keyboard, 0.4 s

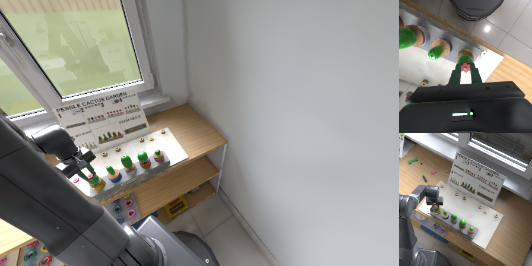R -469 568 340, 0 100 0, -45 0 -89, 21. Base. Camera 702, 0 68 73, 100 0 0

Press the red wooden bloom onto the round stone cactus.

> a1 r2 z12
